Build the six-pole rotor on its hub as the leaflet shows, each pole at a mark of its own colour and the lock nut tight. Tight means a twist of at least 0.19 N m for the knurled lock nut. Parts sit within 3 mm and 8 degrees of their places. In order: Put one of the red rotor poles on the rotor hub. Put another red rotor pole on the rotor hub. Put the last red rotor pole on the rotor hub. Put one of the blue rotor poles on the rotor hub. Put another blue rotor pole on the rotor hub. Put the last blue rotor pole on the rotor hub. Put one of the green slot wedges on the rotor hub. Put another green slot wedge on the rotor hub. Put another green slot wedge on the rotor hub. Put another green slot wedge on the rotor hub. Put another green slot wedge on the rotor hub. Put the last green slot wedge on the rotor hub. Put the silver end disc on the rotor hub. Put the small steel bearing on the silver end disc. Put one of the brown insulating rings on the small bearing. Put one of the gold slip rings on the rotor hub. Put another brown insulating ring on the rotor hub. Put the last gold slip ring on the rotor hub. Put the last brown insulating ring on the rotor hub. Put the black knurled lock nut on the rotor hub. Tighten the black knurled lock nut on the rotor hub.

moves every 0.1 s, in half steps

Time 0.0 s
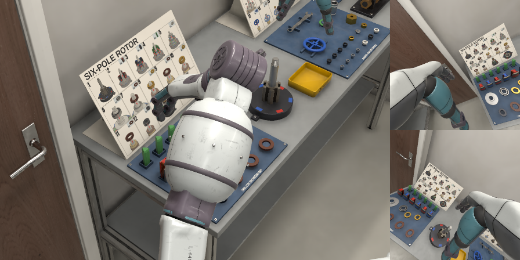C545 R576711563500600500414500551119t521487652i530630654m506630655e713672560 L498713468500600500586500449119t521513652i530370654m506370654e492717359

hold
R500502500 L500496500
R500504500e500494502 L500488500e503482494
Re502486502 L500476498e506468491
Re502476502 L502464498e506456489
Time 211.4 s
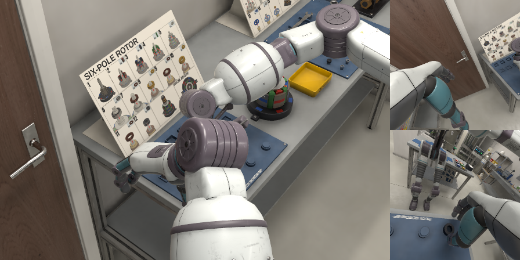C545 R519795487500600500544500410051t521522653i534593655m509594654e598716559 L484700406500600500586500449119t521514652i530370654m506370654e522703293

R500498500500500500500
hold
hold
R500524502
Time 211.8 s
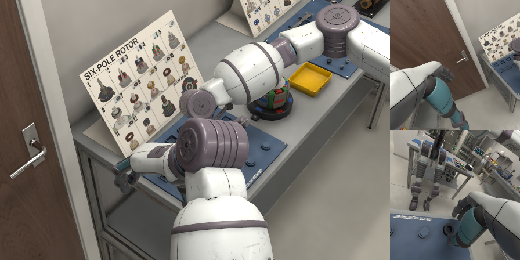C545 R519795487500600500544500410051t521522653i534593655m509594654e598716559 L484700406500600500586500449119t521514652i530370654m506370654e522703293

R502546502t500502500i500498500m500499500
R502552500t500506500i500495500m500495500e495526495
R500534500t500509500i500492500m500492500e496512497
R500518500t500510500i500490500m500490500 L500500500
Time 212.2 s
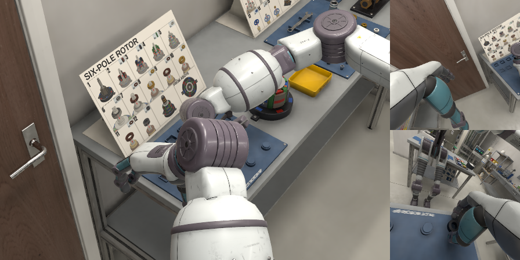C545 R519804487500600500544500410037t522529654i534586655m509587654e597720558 L484700406500600500586500449119t521514652i530370654m506370654e522703293

R502512498t500504500i500495500m500495500
R500504500t500499500i500495500m500495500
R500504500t500505498i499498499m500498499
Rt501513497i499496499m500496499
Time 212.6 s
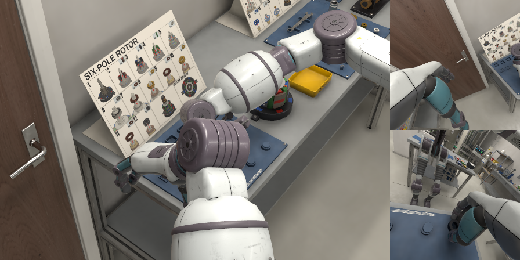C545 R519805487500600500544500410032t521531653i533582654m509583654e597720558 L484700406500600500586500449119t521514652i530370654m506370654e522703293

Rt501518496i499494498m500495498
Rm500494498
Ri499492498m500493497
Rt501516496
R500498500
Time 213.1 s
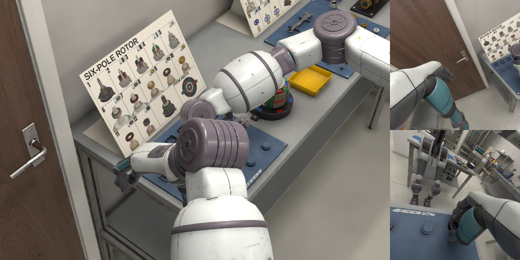C545 R519805487500600500544500410030t522533653i534582654m509583654e597720558 L484700406500600500586500449119t521514652i530370654m506370654e522703293

R500490500
R500464500
R500432500e503464505
R502398502500498500500e507446507
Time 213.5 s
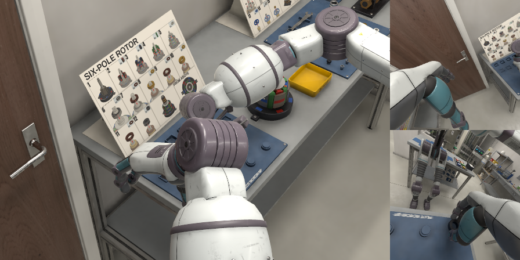C545 R519796487500600500544500410030t522533653i534582654m509584654e598717559 L484700406500600500586500449119t521514652i530370654m506370654e522703293

R503378505500496500500e509436508
R508370515500494500500e518434511
R514370529e522434512
R522380552498496498500e534444518
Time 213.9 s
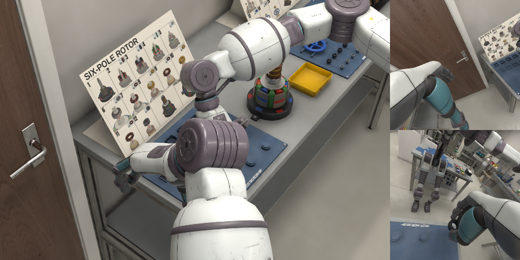C545 R521770491499600500547501412030t522533653i534582654m509584654e602704561 L484700406500600500586500449119t521514652i530370654m506370654e522703293

R530398574498494498500e545456524
R541422596500494498500e558468530
R549448611500494498500e568480533
R555470622500494498500e573490534
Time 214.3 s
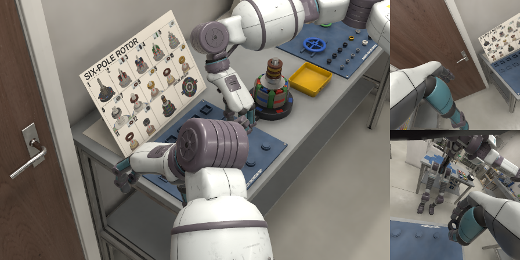C545 R529755510499600500551500414030t522533653i534582654m509584654e613697567 L484700406500600500586500449119t521514652i530370654m506370654e522703293

R558484627500494498500e577502535
R560488629e574498530
R562492628500496498500e576504529
R561486625502494498500e569496521 Le500494498
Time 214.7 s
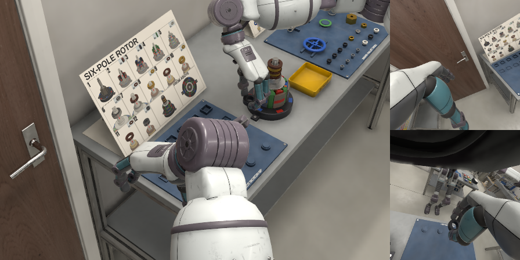C545 R541752536499600499553500415030t522533653i534582654m509584654e629697574 L484700406500600500586500449119t521514652i530370654m506370654e522703293

R561492623502494498500e564502519
R555482624502496498500e557492513
R557492623500494498500e551504512
R555492624502494498500e547502510
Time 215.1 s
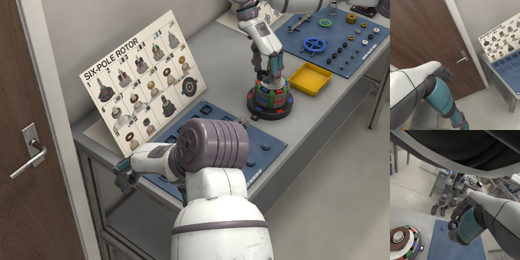C545 R552750560499600499557500418030t522533653i534582654m509584654e641697578 L484700406500600500586500449119t521514652i530370654m506370654e522703293

R554492628502496498500e537502508
R551496622502496498500e528488505
R547506607e526484502
R536518579e518486501
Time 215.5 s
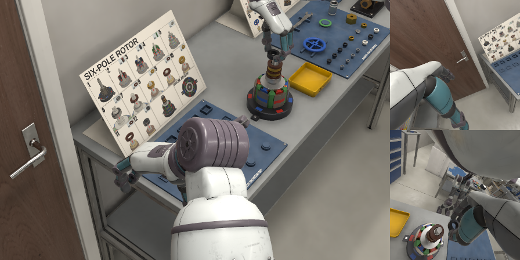C545 R561750583499600499559499419030t522533653i534582654m509584654e648696579 L484700406500600500586500449119t521514652i530370654m506370654e522703293

R524534551
R510534526502498498500
R503522509
hold
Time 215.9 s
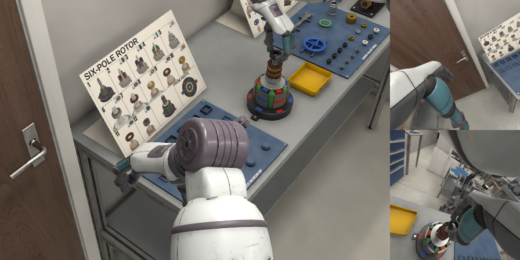C545 R563755588500600499559499419030t522533653i534582654m509584654e649697579 L484700406500600500586500449119t521514652i530370654m506370654e522703293

R500500500
hold
hold
R502504502
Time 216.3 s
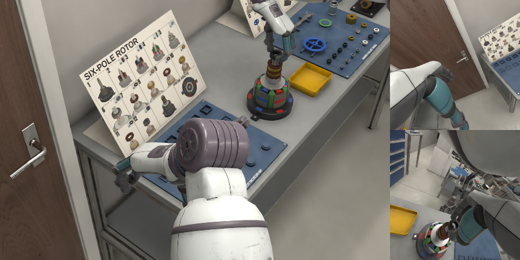C545 R564755588500600500559500419030t522533653i534582654m509584654e649697579 L484700406500600500586500449119t521514652i530370654m506370654e522703293

R504508503
R506512503
R504512503
R502512502
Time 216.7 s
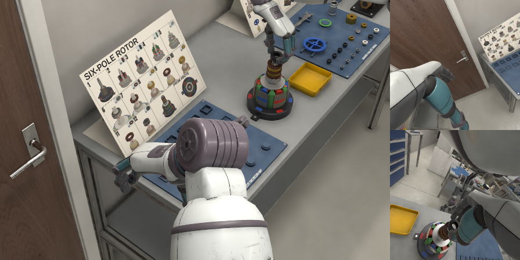C545 R564757588500600500559500419030t522533653i534582654m509584654e650698579 L484700406500600500586500449119t521514652i530370654m506370654e522703293

R500512500
R500512500
R500514500
R500510500
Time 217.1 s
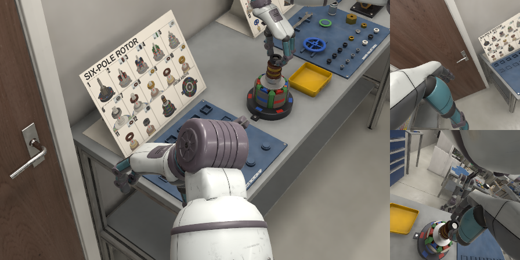C545 R564760588500600500559500419030t521533653i534582654m509584654e650699579 L484700406500600500586500449119t521514652i530370654m506370654e522703293

hold
R502500500
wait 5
R502500502500524500500t502519495i499491498m499491497
R504500503500552500500t503528491i499487496m499487495
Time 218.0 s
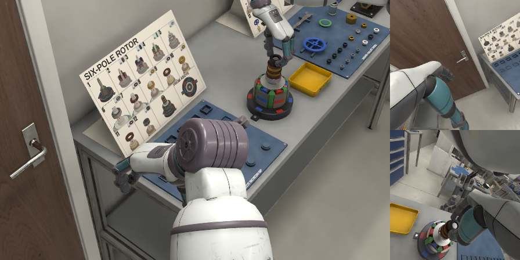C545 R564760588500600500555500417030t521533653i534582654m509584654e650699580 L484700406500600500586500449119t521514652i530370654m506370654e522703293

R506502503500586500500t504529491i498486496m499486495e568510507
R506502501500610500500
R506500501500626502500m500485495e623506504
R506502501499628504500
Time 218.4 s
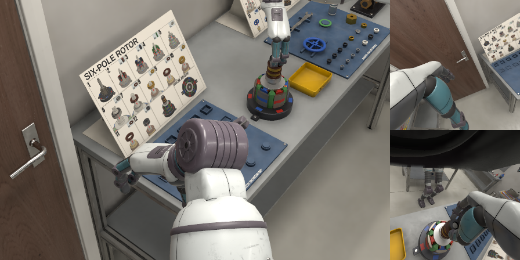C545 R564760588501600501490501401028t520534653i534581654m508584654e666701581 L484700406500600500586500449119t521514652i530370654m506370654e522703293

R506502501499622504500
R504502501499614504500e626512486
R504502501499604504500
R502502500499594504500
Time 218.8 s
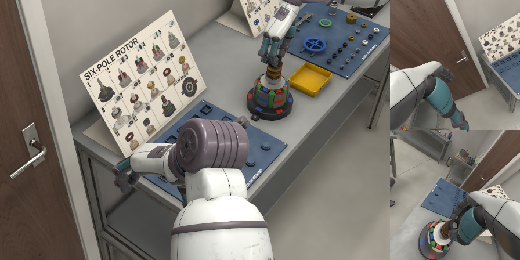C545 R564760588501600501422501437028t521534653i534582654m509584654e689703579 L484700406500600500586500449119t521514652i530370654m506370654e522703293

R502502500499588504500
R502502500502584502500
R502502500502578502500e551502488
R502502500502576502500
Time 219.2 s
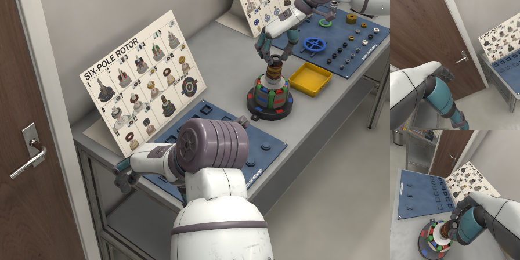C545 R564760588501600500400501490028t522534653i534582654m509584654e701704576 L484700406500600500586500449119t521514652i530370654m506370654e522703293

R502502500502574502500
R502502500502576500500
R500502502500576500500
R500502500502578500500e481488505 Le498500500
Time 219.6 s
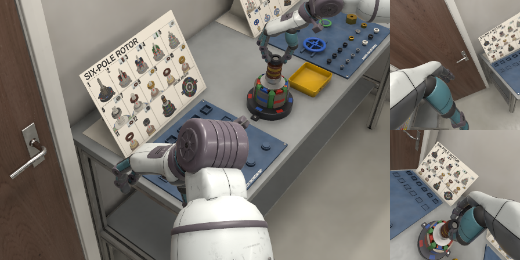C545 R564760587500600499409500541028t522534653i534582654m509584654e703704576 L484700406500600500586500449119t521514652i530370654m506370654e522702293

R500502500502584500500
R500502502502590498500
R500502502500596498500e422472518 Le498500500
R500502502500604498500
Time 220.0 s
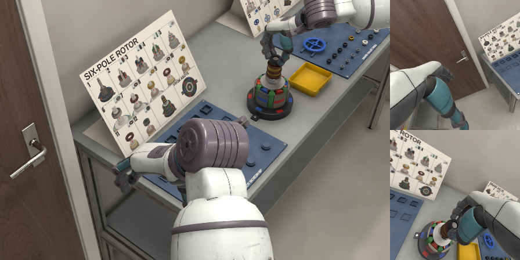C545 R564760587499600499448500586028t523534653i534582654m509583654e694701578 L484700406500600500586500449119t521514652i530370654m506370654e522702293

R500502502502612498500e382462515
R498502502503620496500
R497502504501620494500t501520494i498489497m499490497e367468507
R499502504499600496500t500506499i499497499m500497499e391476500
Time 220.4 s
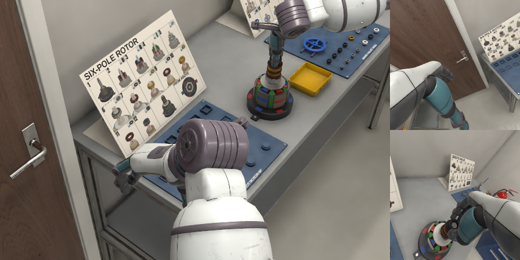C545 R564760587498600500525501597029t523533653i534582654m509583654e671695580 L484700406500600500586500449119t521514652i530370654m506370654e522703294

R499502504501572496500t501500500i500501500m500501500e418468495
R502502502501538496500t501500500
R502502500501510496500i500502500m500502500
R504504501498476498500t501501500i500502500e520494499
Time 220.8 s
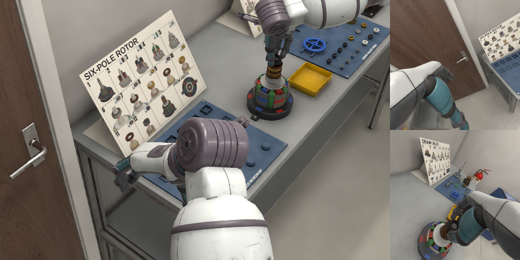C545 R564760588500600500555500584033t523530653i534583654m509584654e661691580 L484700406500600500586500449119t521514652i530370654m506370654e522702293

R502500500500446498500t500499499i500504500m500504500
R504500499500414500500t499494499i500507500m500507500
R504498499500392500500t498493499i500507500
R506498501498382502500t498495500
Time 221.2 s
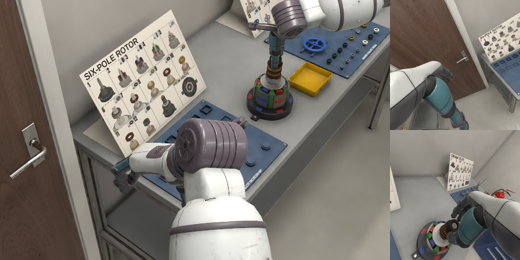C545 R564760588501600500507500600045t523525653i534590654m509591654e675693580 L484700406500600500586500449119t521514652i530370654m506370654e522703293

R504498501498382502500
R502498500499388504500e619536481
R500498500499396504500t500501500
R500498500499404504500
